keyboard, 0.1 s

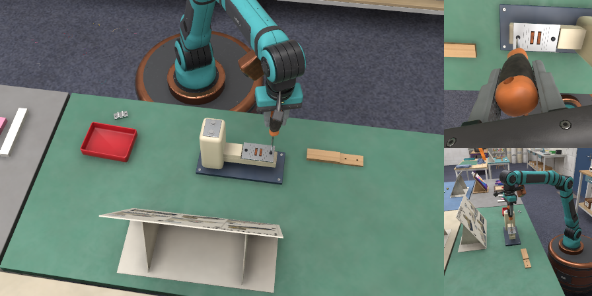R 121 1054 782, -1 100 0, -99 -1 -12, 33. Camera 1295, -2 83 55, 100 2 0

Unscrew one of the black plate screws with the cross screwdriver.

> r2 x9
